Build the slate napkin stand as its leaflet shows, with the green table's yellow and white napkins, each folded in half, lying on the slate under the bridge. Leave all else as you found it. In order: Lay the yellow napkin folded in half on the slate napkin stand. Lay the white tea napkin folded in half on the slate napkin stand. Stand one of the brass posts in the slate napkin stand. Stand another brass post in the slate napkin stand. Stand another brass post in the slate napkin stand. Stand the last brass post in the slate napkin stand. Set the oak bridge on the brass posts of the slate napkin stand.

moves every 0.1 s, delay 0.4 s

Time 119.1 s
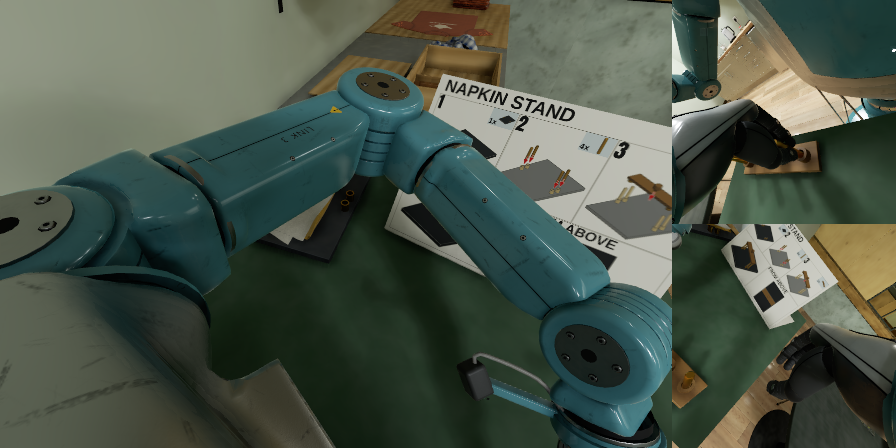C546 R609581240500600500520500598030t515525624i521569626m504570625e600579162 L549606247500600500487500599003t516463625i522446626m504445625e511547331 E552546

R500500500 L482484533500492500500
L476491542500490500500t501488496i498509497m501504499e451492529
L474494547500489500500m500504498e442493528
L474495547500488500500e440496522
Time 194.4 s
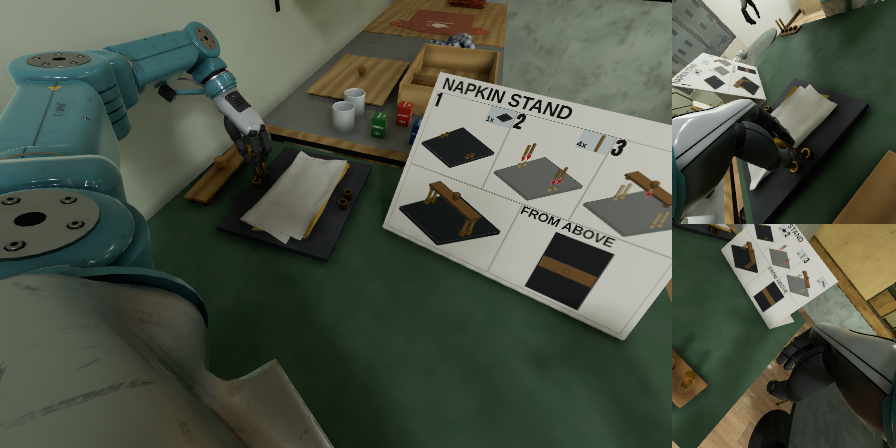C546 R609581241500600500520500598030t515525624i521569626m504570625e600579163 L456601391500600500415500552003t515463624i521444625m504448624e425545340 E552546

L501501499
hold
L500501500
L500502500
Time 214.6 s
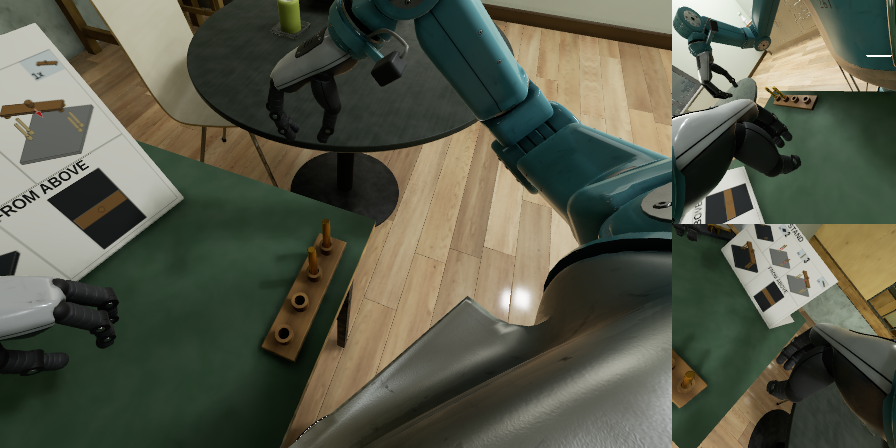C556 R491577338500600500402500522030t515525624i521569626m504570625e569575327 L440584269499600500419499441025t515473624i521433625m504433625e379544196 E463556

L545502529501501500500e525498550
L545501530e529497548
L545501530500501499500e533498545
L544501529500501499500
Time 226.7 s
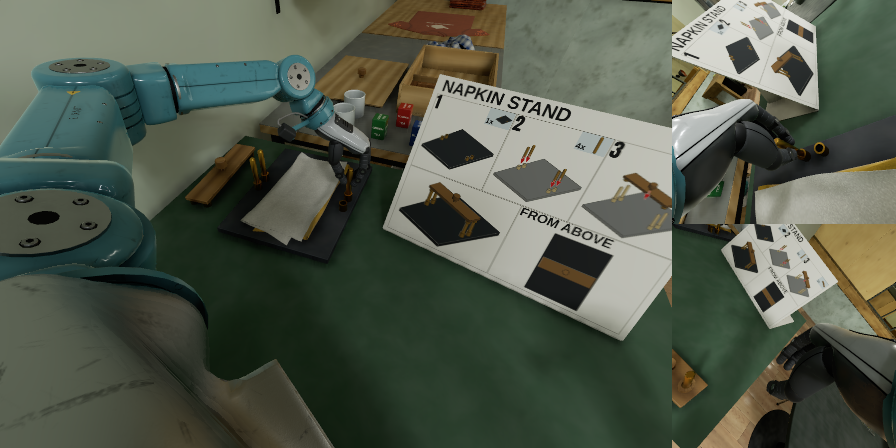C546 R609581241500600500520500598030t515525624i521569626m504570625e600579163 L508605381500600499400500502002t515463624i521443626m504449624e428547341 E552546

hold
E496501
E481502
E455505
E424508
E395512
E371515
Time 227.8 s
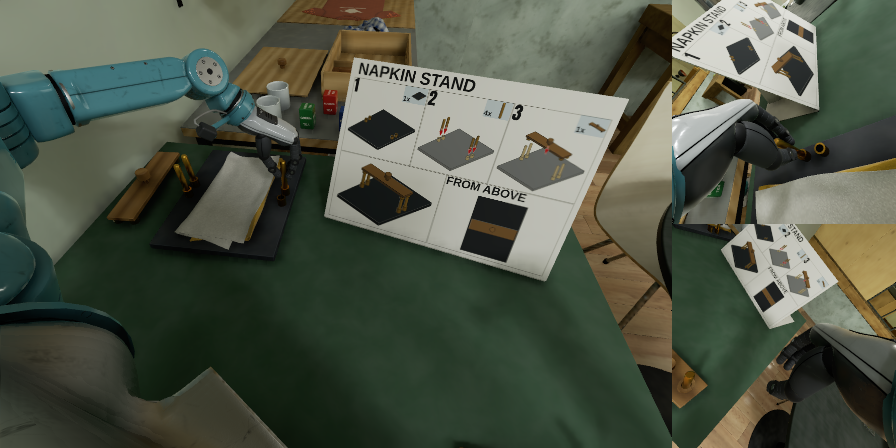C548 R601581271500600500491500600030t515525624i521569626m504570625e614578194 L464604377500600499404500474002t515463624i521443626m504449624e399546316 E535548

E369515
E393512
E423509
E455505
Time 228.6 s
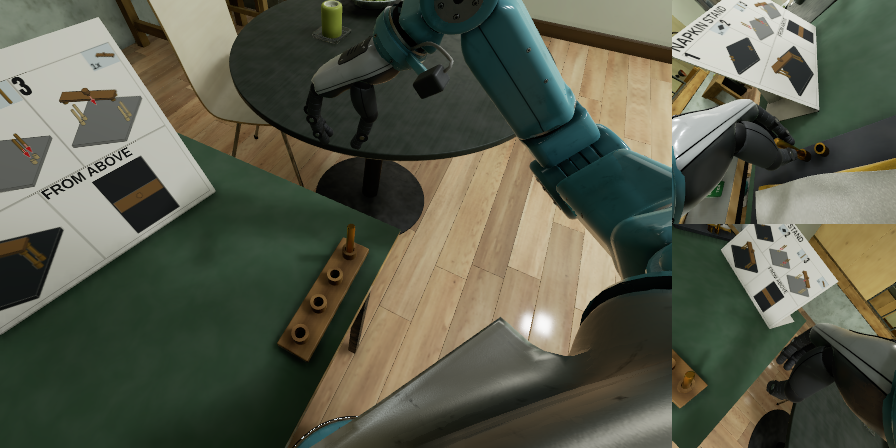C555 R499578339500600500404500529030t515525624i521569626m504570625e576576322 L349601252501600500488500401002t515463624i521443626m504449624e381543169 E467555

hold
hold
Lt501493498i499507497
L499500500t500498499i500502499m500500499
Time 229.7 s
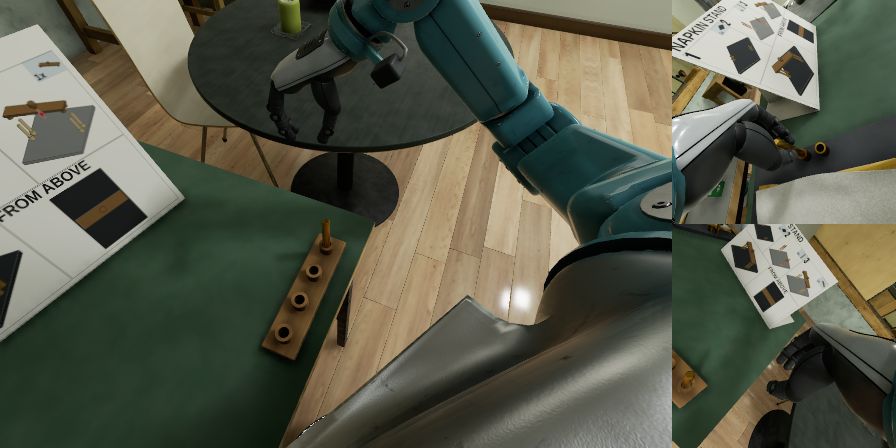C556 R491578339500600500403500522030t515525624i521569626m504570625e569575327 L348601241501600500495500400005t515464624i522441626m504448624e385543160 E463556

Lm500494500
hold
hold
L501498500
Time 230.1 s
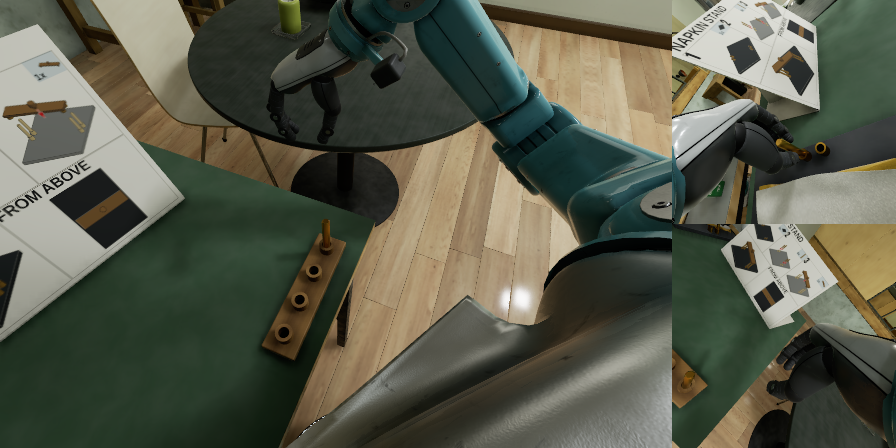C556 R491578338500600500403500522030t515525624i521569626m504570625e569575327 L348601241501600500495500400017t515470624i522436626m504440625e385543160 E463556

L501489500
L501479501
L506471503
L514469507500501500500
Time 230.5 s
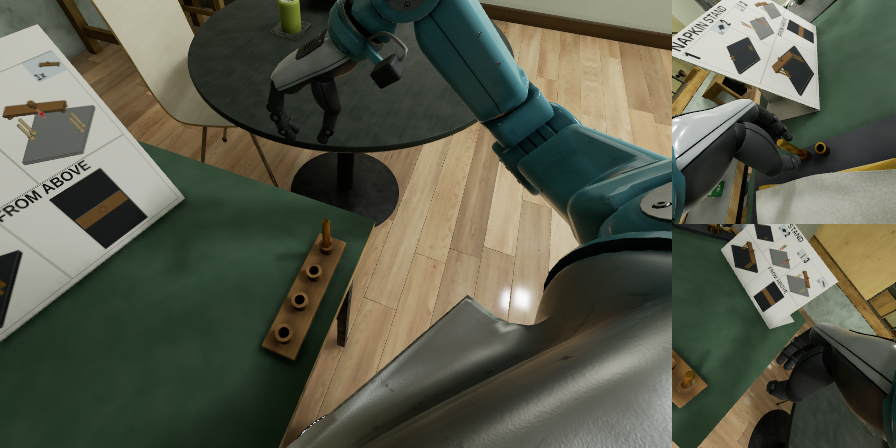C556 R491578338500600500403500522030t515525624i521569626m504570625e569575327 L348601241501600500495500400024t515473624i522434626m504434625e385543160 E463556

L529478514500503500500
L541491520500504500500m500499500
L547497523500505500500
L548498524500505500500
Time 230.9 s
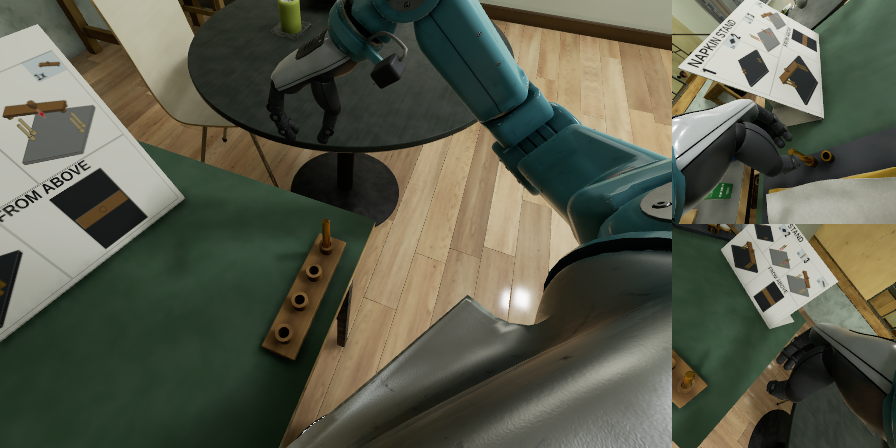C556 R491578338500600500403500522030t515525624i521569626m504570625e569575327 L350592242500600500495500400024t515473624i522434626m504434625e386542160 E463556

L548498524500505500500
L549498524500505499500t500501500i499499500
L548498524500504499500
L548498524500504500500e492501521
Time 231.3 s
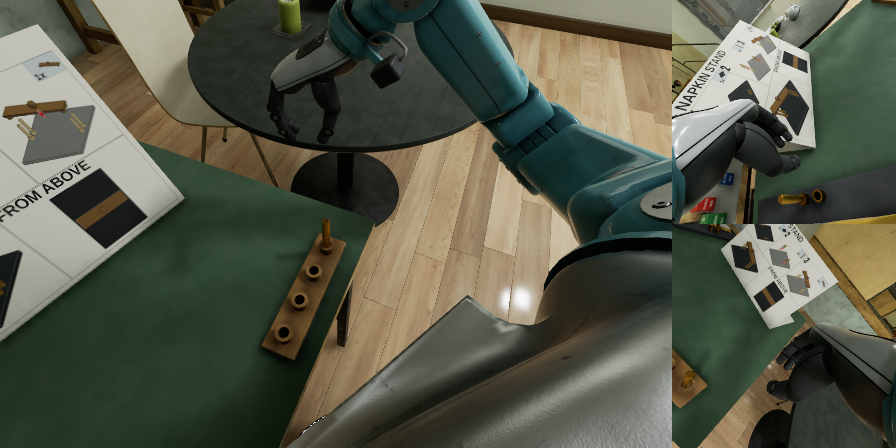C556 R491578338500600500403500522030t515525624i521569626m504570625e569575327 L367587250500600500489500401024t515473624i522434626m504433625e386541159 E463556

L548497523501505500500
L548497523501505500500
L548498523500505499500
L548498524500505499500
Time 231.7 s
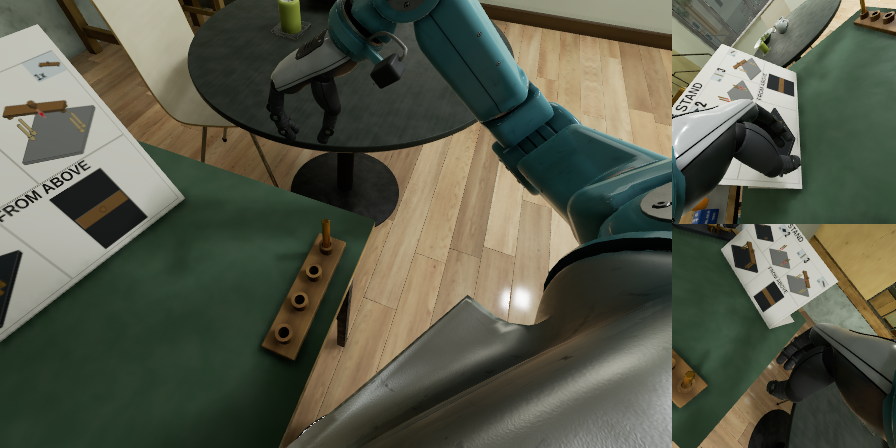C556 R491578338500600500403500522030t515525624i521569626m504570625e569575327 L388586260500600499483499401025t515473624i521433626m504433625e384542165 E463556

L548498524500505500500
L548499524500505500500
L548500523500504500500
L548500523500504500500e504502549
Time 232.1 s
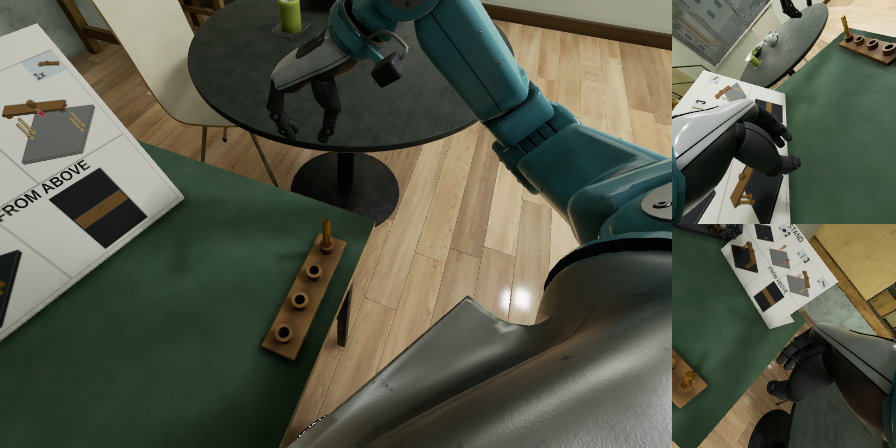C556 R491577338500600500403500522030t515525624i521569626m504570625e569575327 L408585270500600500476500403026t515474624i521433626m504433625e380543177 E463556

L548500523501505500500e508501550
L548501524501505500500e512503551
L548502523500505499500e516504550
L548502523500505499500
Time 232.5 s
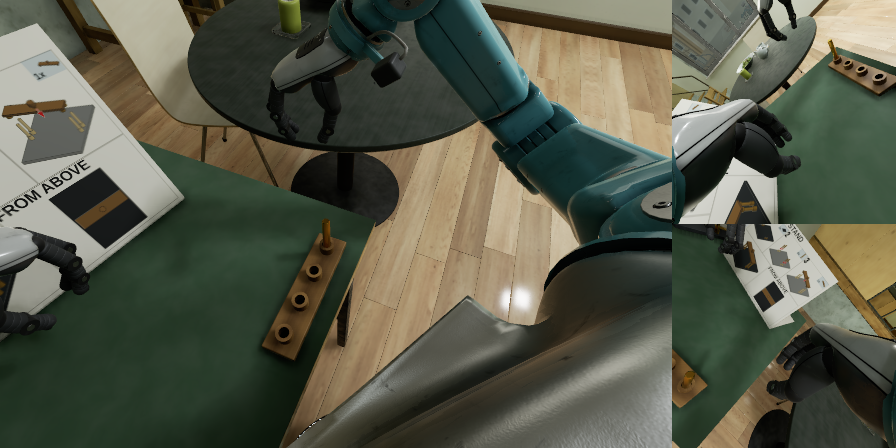C556 R491577338500600500403500522030t515525624i521569626m504570625e569575327 L429585280500600499469499405026t515474624i521433626m504433625e379546196 E463556

L548502523501505500500
L548502523501505500500
L548501524500505500500
L548501523500505500500
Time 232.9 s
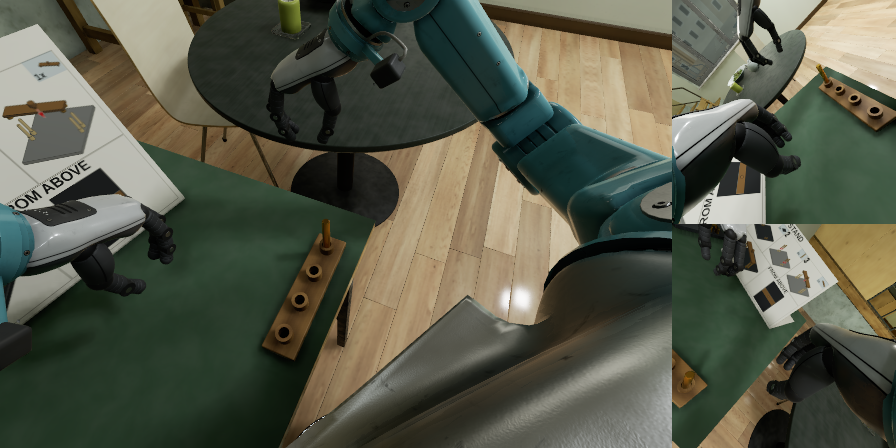C556 R491578338500600500403500522030t515525624i521569626m504570625e569576327 L449586290500600499462499407026t515474624i521433626m504433625e384547218 E463556

L548501523501504500500e535498538
L548501523501504500500e537497534
L546501522501505499500e537498529
L541502520501504499500e535499524
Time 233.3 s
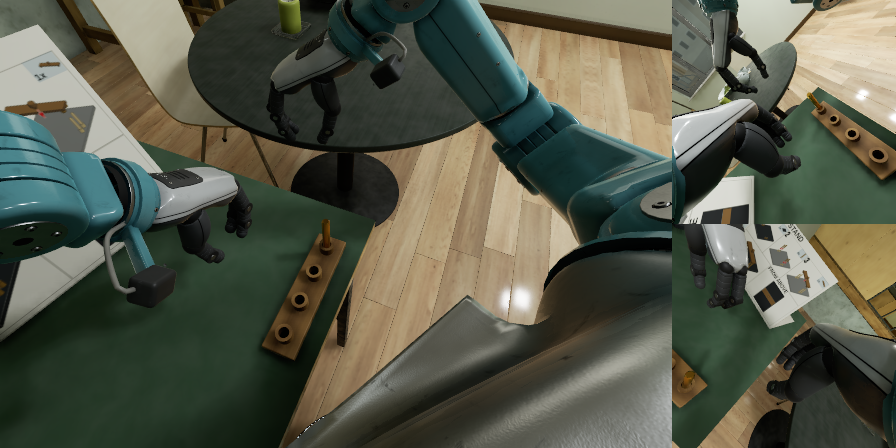C556 R491578339500600500403500522030t515525624i521569626m504570625e569576327 L470586300499600499456499410026t515474624i521433626m504433625e396548239 E463556

L529506516501503500500e525496516
L517509512e516492510
L507507506e506494504
hold
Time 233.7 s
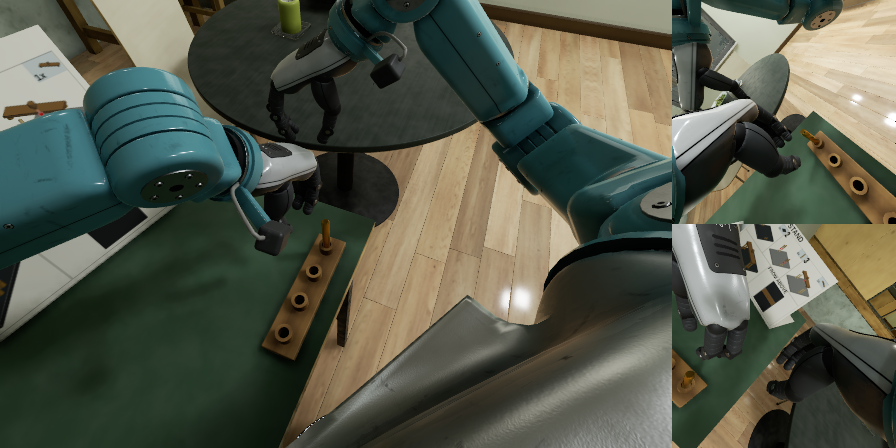C556 R491578339500600500403500522030t515525624i521569626m504570625e569575327 L490587310500600499450499413026t515474624i521433626m504433625e412547254 E463556

hold
hold
hold
L501508498500500499500
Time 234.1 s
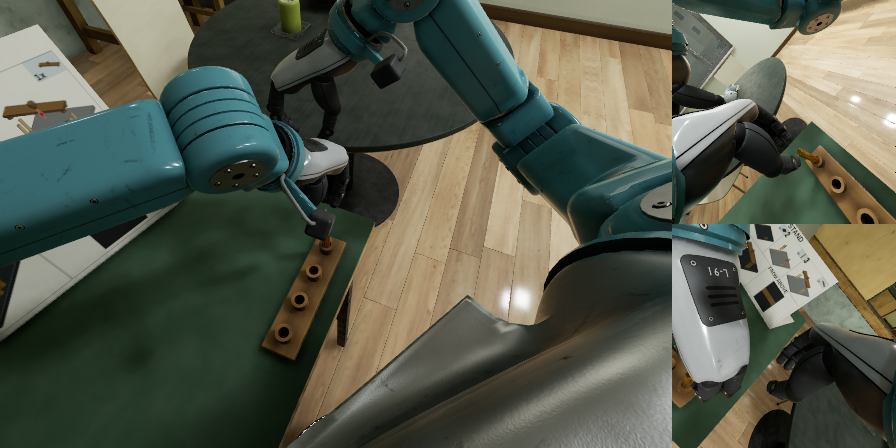C556 R491578338500600500403500522030t515525624i521569626m504570625e569575327 L497590314499600500448500414026t515474624i521433626m504433625e420545259 E463556

L501517497i500501500
L501522497t500496499i500503499m501501500
L501523499t500498500i500502500m500502500
L500521500t500498500i500502500m500501500
L500518500t501495499i500504499m500501499
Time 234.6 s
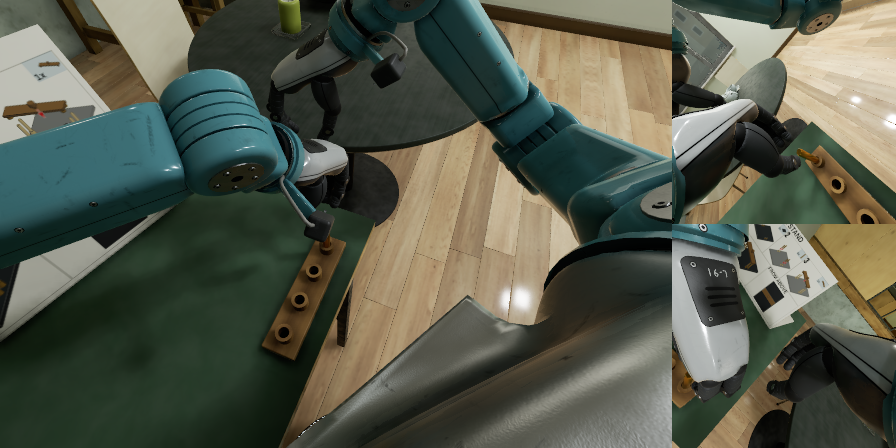C556 R491578338500600500403500522030t515525624i521569626m504570625e569575327 L497591314500600500448500414026t515474624i521433626m504433625e419546258 E463556

L500510500t500500501i501500500m500501500
Lt500499500i500501500
Lt500496499i500503499m500502500
Lt500498500i500501500m500502500
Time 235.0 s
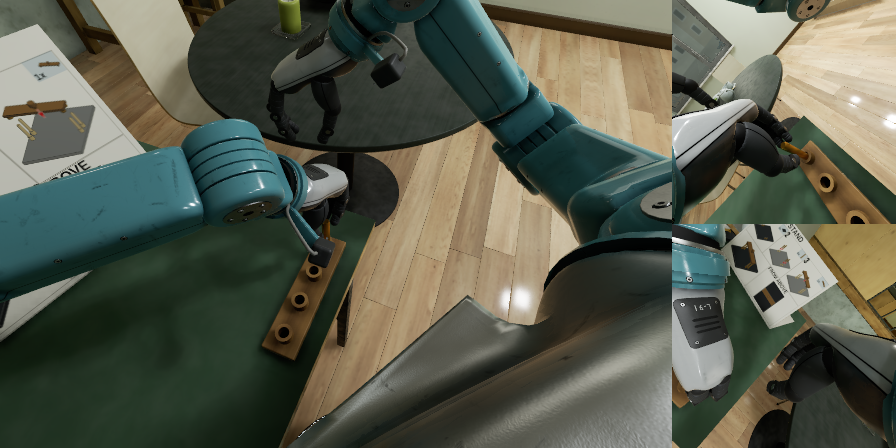C556 R491578338500600500403500522030t515525624i521569626m504570625e569575327 L497600313500600500448500414022t515471624i521435625m504435625e420552257 E463556

Lt500497500i500503500m500504500
Li500502501m500504501
Lt500497500i500503500m500504500
Lt500497500i500504500m500505500
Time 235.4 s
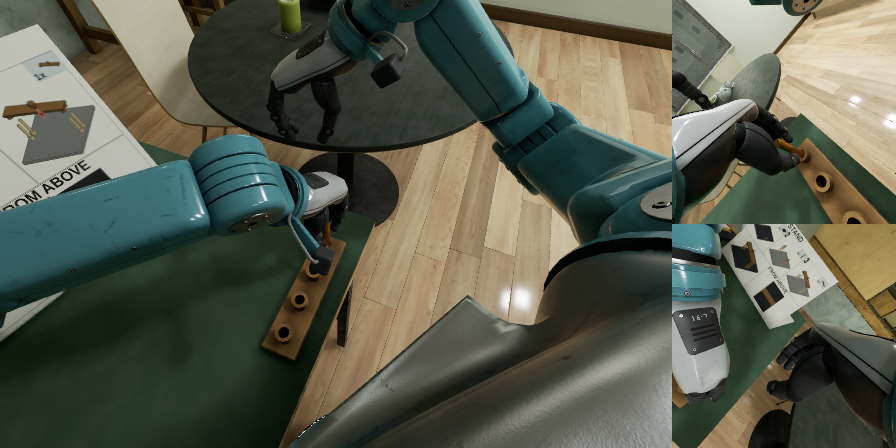C556 R491578338500600500403500522030t515525624i521569626m504570625e569575327 L497603313500600500448500414018t515469624i521437625m504436625e420553257 E463556

Lt500497500i500504500m500505500
Lt500497500i500502500m500505500
Lt500502500i500499500m500505500
Lt500501500i500501500m500503500
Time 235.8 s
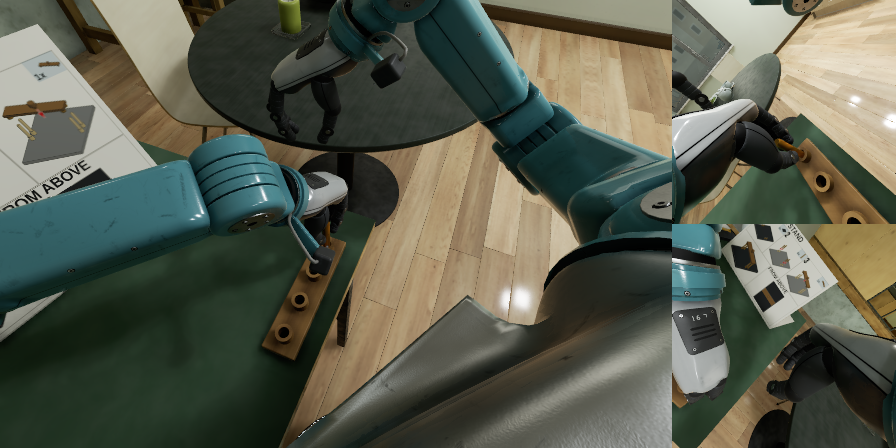C556 R491578338500600500403500522030t515525624i521569626m504570625e569575327 L497603313500600500448500414011t516466624i521440625m504440625e420553257 E463556

Lt500496499i500504499m500500499
Lt500492498i500507498m500500499
Lt500495499i500504499
E506499
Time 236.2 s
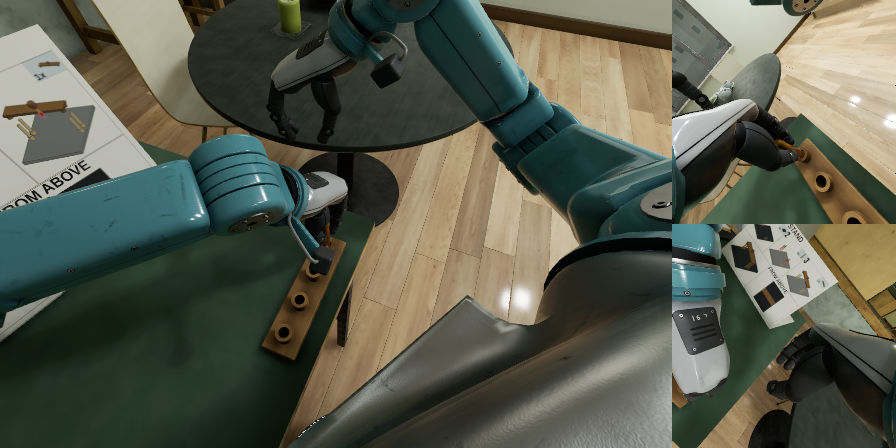C556 R491578338500600500403500522030t515525624i521569626m504570625e569575327 L497603313500600500448500414006t515465624i521442626m504446625e420553257 E463556

E524497
E552494
Lt501496499i499504499m500501500 E582491
E610488
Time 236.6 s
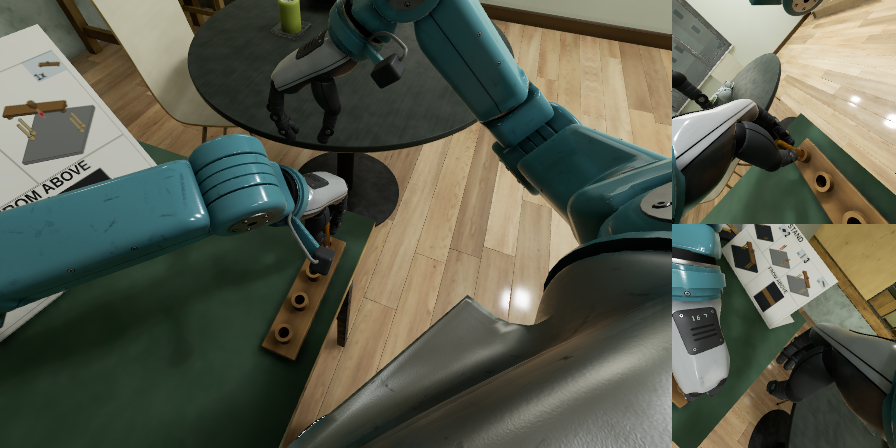C556 R491578338500600500403500522030t515525624i521569626m504570625e569575327 L497603313500600500448500414005t515464624i521443625m504446625e420553257 E463556

E633485
E649484
E656483
E655483
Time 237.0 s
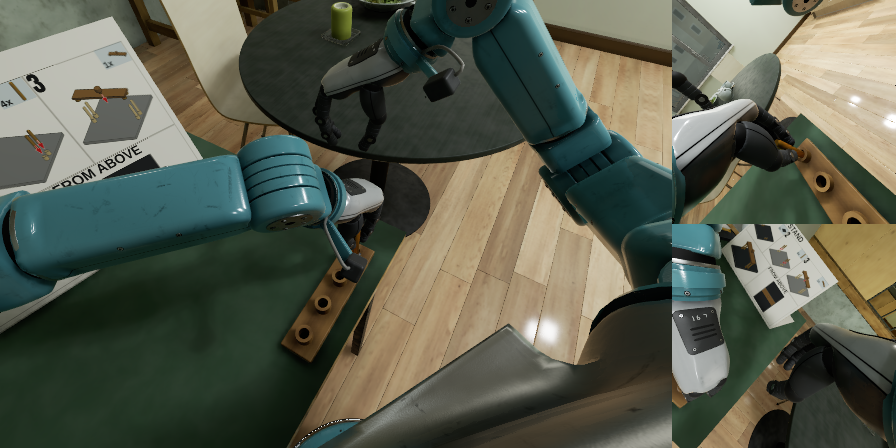C555 R511578338500600500408500540030t515525624i521569626m504570625e586576312 L513603312500600500433500426005t515464624i521443626m504446625e426554272 E474554

E645484
E627486
E601489
E571492
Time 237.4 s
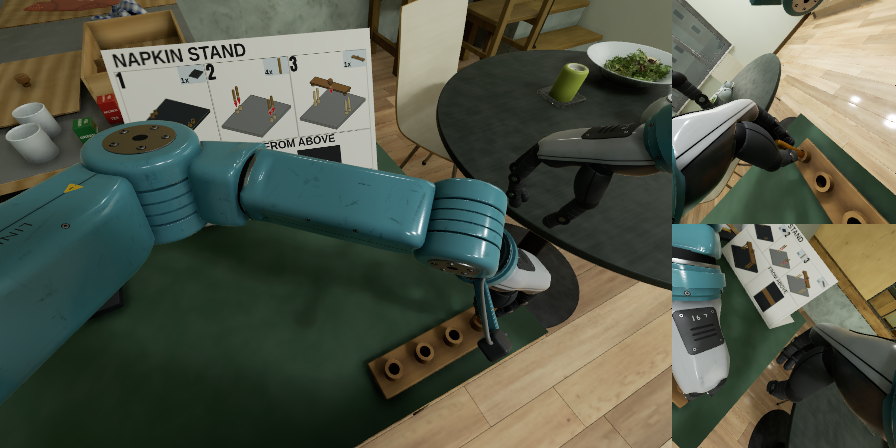C551 R573580311500600500449500586030t515525624i521569626m504570625e618577246 L559605289500600500402500479005t515464624i521443626m504447625e465555307 E510550

hold
hold
hold
hold
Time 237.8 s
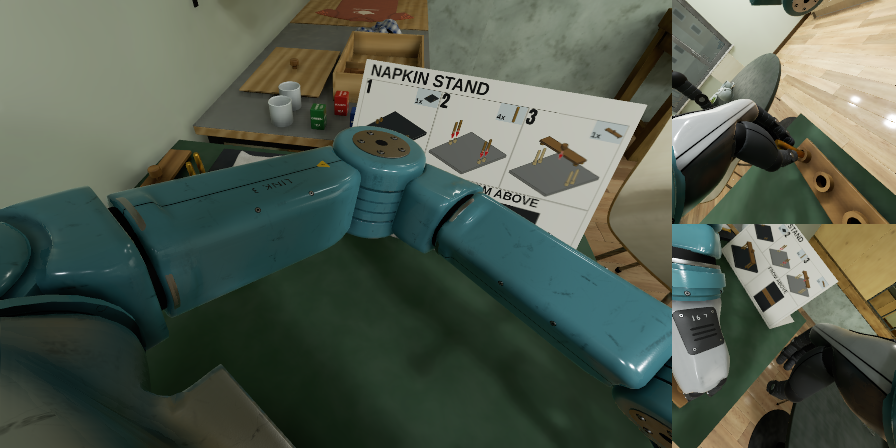C547 R607581256500600500506500600030t515525624i521569626m504570625e608579177 L583606246500600500407500537005t515464624i521443626m504447625e515556313 E544547

hold
hold
hold
L500490500t501495498
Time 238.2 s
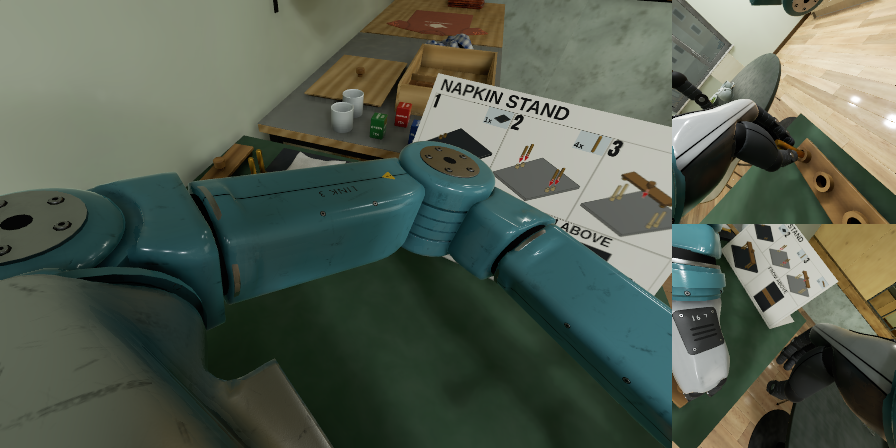C546 R609581241500600500519500598030t515525624i521569626m504570625e600579163 L584606234500600500413500549005t515464624i521443626m504447625e526557310 E551546

L499480502t502494498i500505498
L495475509500499500500t502493498i500506498m500502499e497483510
L490476518
L483482531500497501500t501492498i499507498
L477489541500496501500t501491498i499508497
L474493546500496500500t501491497
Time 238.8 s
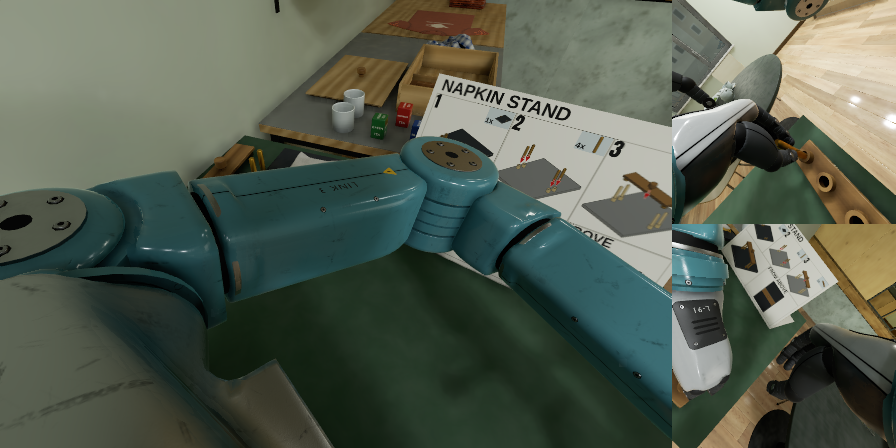C546 R609581241500600500519500598030t515525624i521569626m504570625e600579163 L584602234500600500413500549004t515464624i521443626m504447625e526555310 E551546

L474493547500496500500t501490497i500509497m501502499e463494538
L474494546500495501500e461493535
L474494546500495501500e458494532
L474494546501496501500e455495529
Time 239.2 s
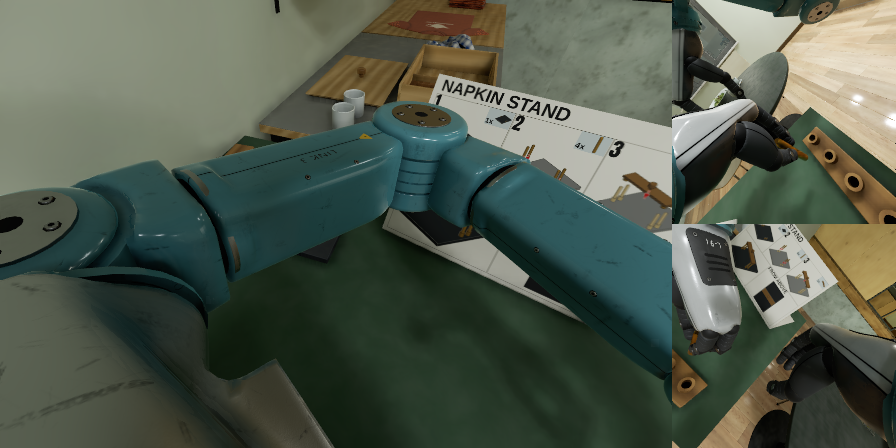C546 R609581241500600500519499598030t515525624i521569626m504570625e600579163 L577595247500600500411500546003t516463624i521443626m504447625e519550321 E551546

L474493547501496501500e453494525
L474493546500496501500e450494522
L474494546500496500500e448495518
L474494546500495500500e446495514
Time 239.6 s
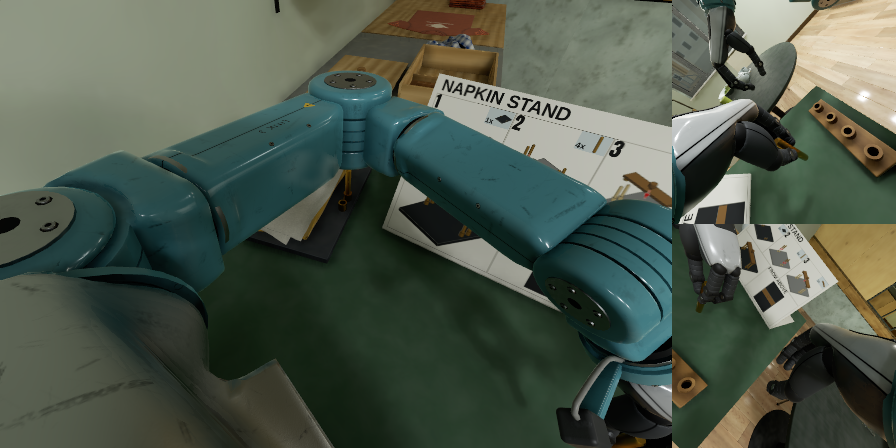C546 R609581241500600501519499598030t515525624i521569626m504570625e600579163 L566592266500600499408500540003t515463624i522444626m504447625e502548337 E551546

L474494547501495501500
L474496547501495501500
L474498546500495501500
L474499546500495500500
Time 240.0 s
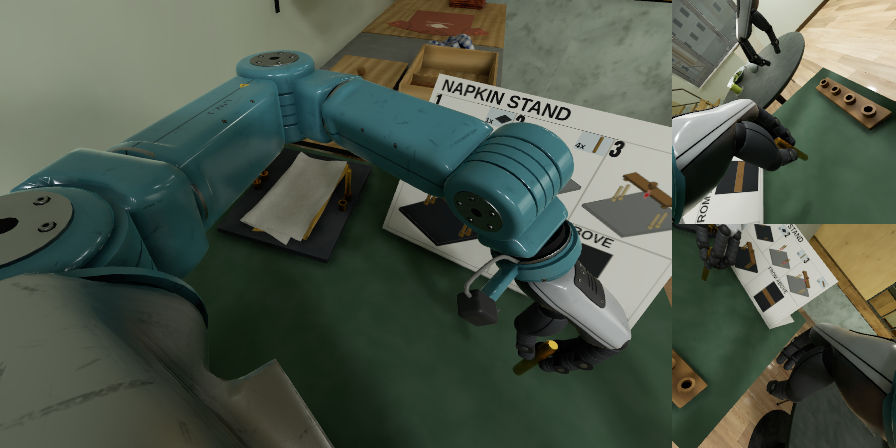C546 R609581241500600500519499598030t515525624i521569626m504570625e600579163 L555589286500600500406500534003t515463624i522444626m505447625e481546346 E551546

L474500546500495500500
L474502546500495501500
L474503547500494501500
L474503547500494500500
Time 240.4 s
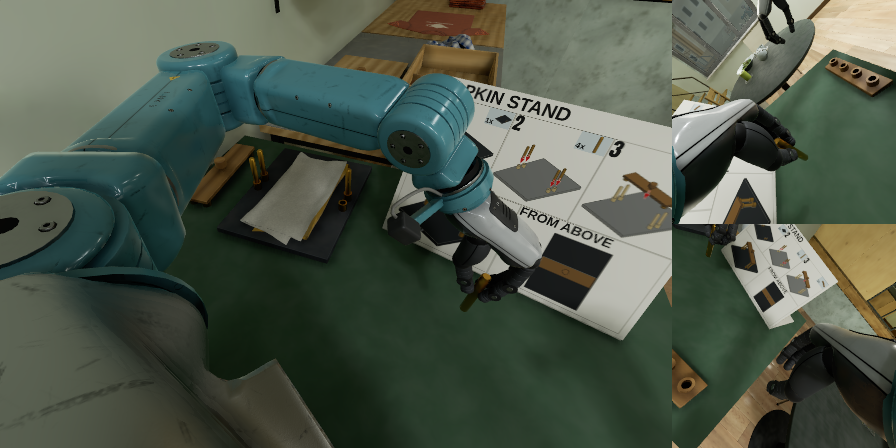C546 R609581241500600500519499598030t515525624i521569626m504570625e600579163 L544588306500600500404500527003t515463624i522444626m505447625e458545349 E551546

L474503546501494500500
L474502546501495501500
L474503546500495501500t502490497
L474503546500494500500
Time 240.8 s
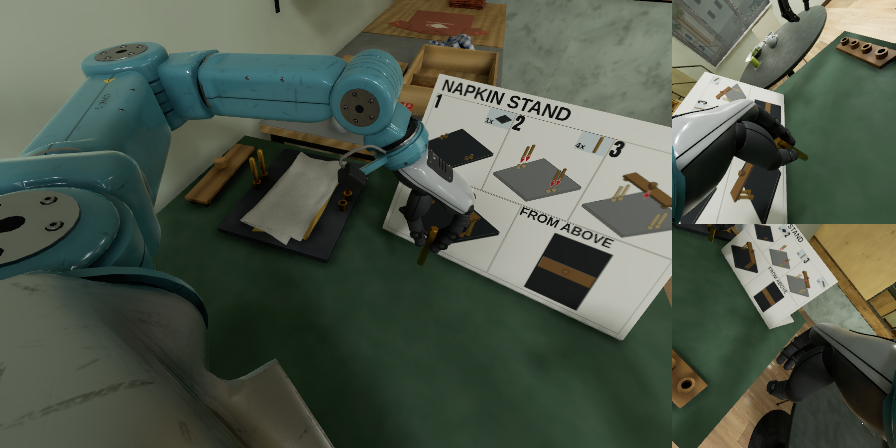C546 R609581241500600500519499598030t515525624i521569626m504570625e600579163 L533588326500600499402500519003t515463624i522444626m505447625e439544346 E551546

L474503546500494500500
L474502546500494500500
L475503545501495500500
L477506539501496501500
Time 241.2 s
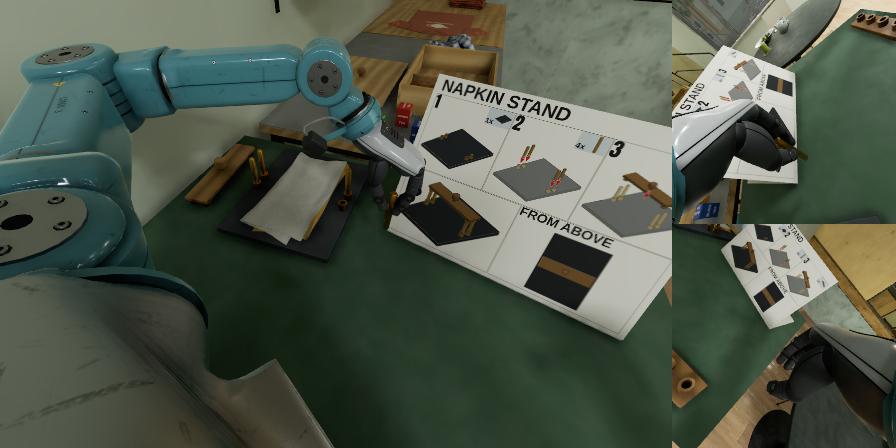C546 R609581241500600500519500598030t515525624i521569626m504570625e600579163 L521589345500600500401500512003t515463624i522444626m505447625e427543341 E551546

L482509531500496501500
L490514518
L497516507
L500511501
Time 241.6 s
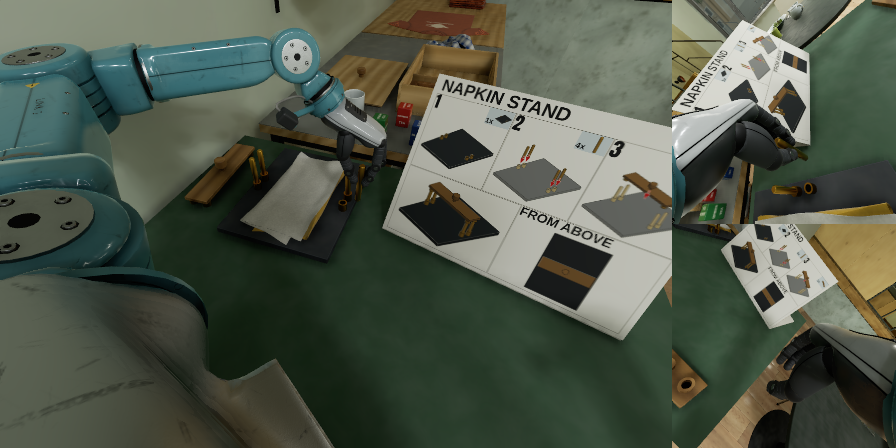C546 R609581241500600500519500598030t515525624i521569626m504570625e600579163 L510591365500600500400500503003t516463624i522444626m505447625e422543338 E551546

L500504500501500500500
hold
hold
hold
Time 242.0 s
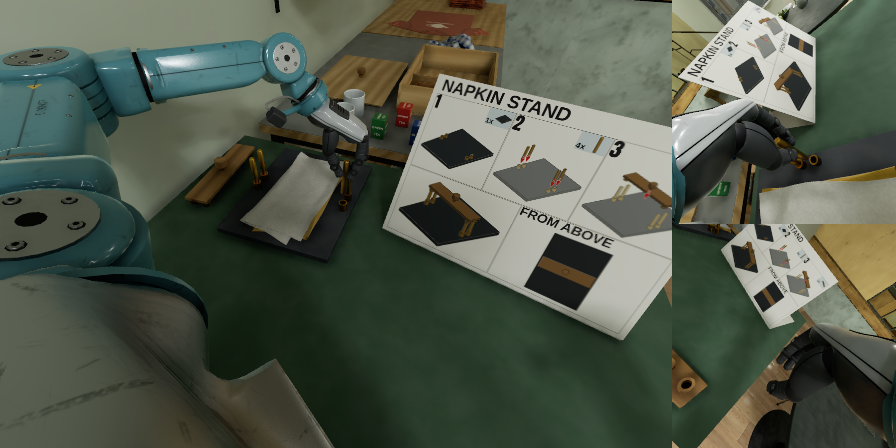C546 R609581241500600500519500598030t515525624i521569626m504570625e600579163 L505596374499600499400499500003t516463624i522444626m505447625e422543338 E551546

L500500499
L500503499
L500505498t503491497i498509496
L501505498
L500505499
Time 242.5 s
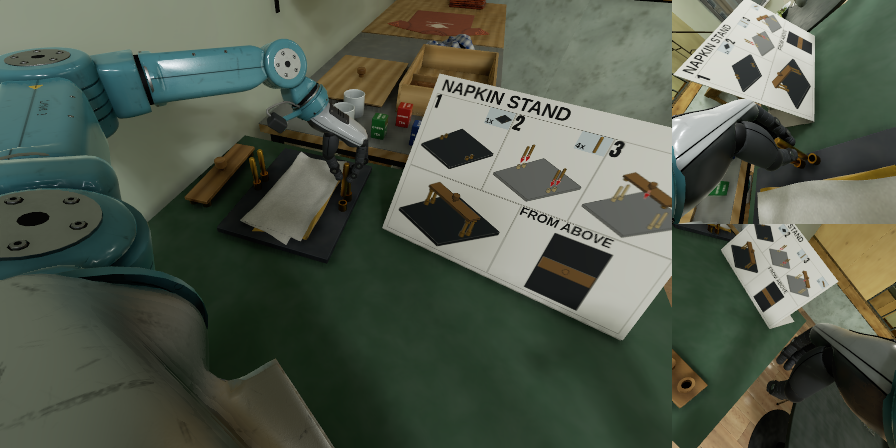C546 R609581241500600500519500598030t515525624i521569626m504570625e600579163 L505597374499600500400499500003t516463624i522444626m505447625e422543338 E551546

L500506499
L500506500
L500506500
L499505500
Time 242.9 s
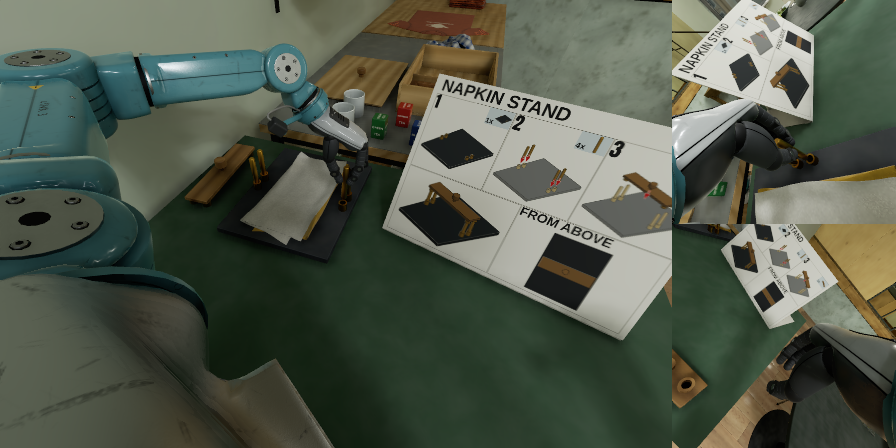C546 R609581241500600500519500598030t515525624i521569626m504570625e600579163 L506599373500600500400500500003t516463624i521444625m505448624e422543338 E551546

L500500500
Lt500490497m500500501
hold
hold
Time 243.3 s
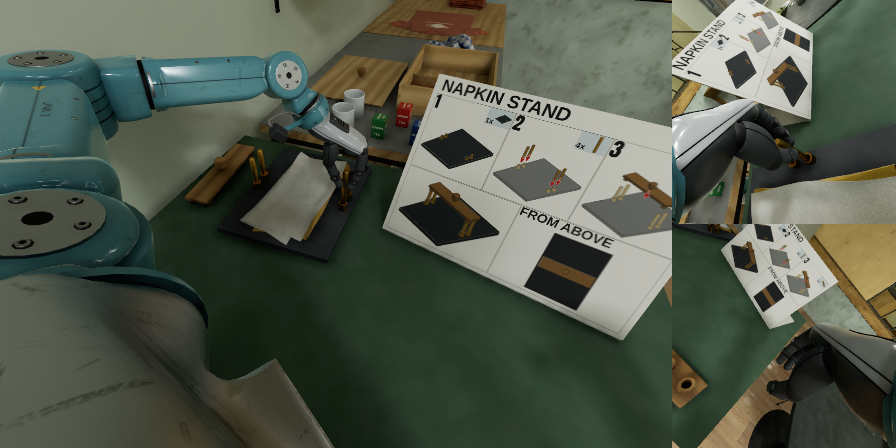C546 R609581241500600500519500598030t515525624i521569626m504570625e600579163 L506601373500600500400500500003t517463624i521444625m505448624e422544338 E551546

hold
hold
hold
L500499500
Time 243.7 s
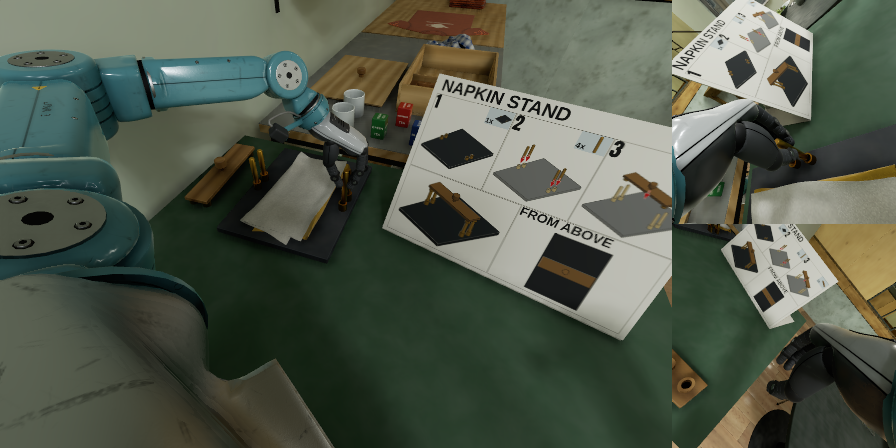C546 R609581241500600500519500598030t515525624i521569626m504570625e600579163 L506601373500600500400500500003t517464624i521444625m504448625e422544338 E551546

L500498500
L499498499
L498499498
hold
hold
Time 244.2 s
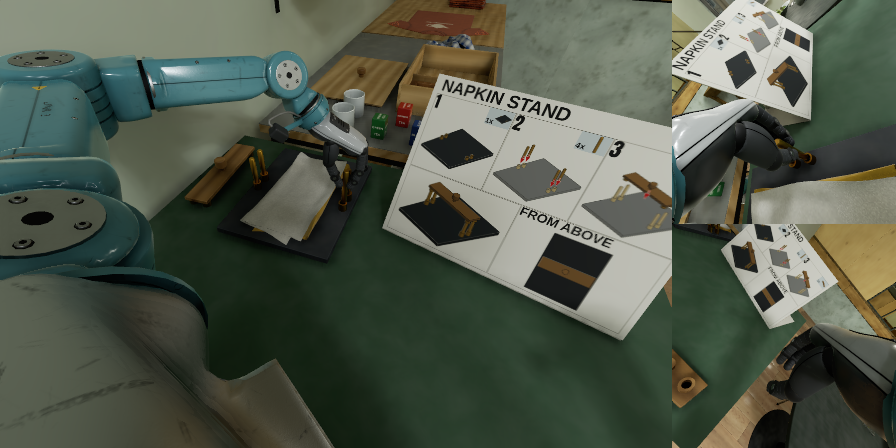C546 R609581241500600500519500598030t515525624i521569626m504570625e600579163 L506601373499600500400499500003t516464624i521444625m504448625e422544338 E551546

hold
L500501500
L500503500
L500505500
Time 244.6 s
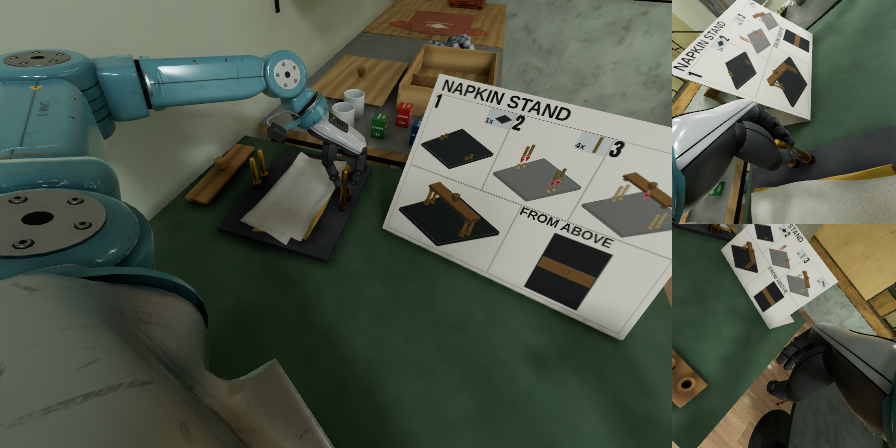C546 R609581241500600500519500598030t515525624i521569626m504570625e600579163 L505600372499600500400499500003t516464624i521444625m504448625e421543338 E551546

L499506500
L499506500
L498506500
L499506500
L499505501
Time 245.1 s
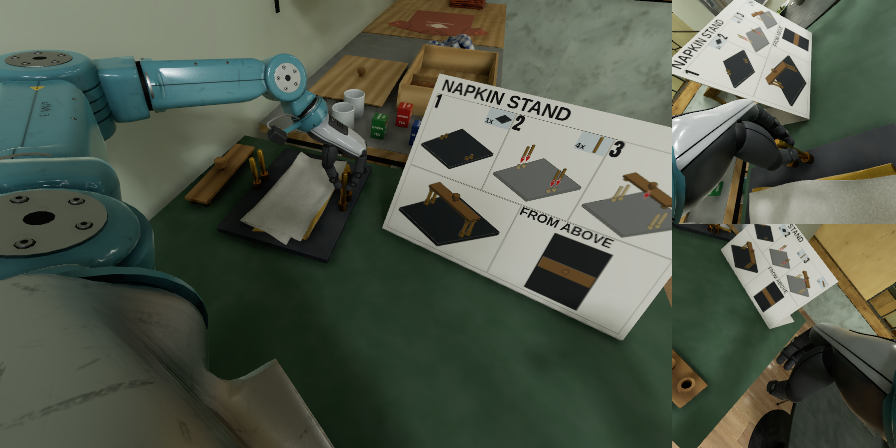C546 R609581241500600500519500598030t515525624i521569626m504570625e600579163 L505602372499600500400499500003t516464624i521444625m504448625e422544338 E551546

L499505501t499490497i500508497m500501499
L500504500
hold
hold
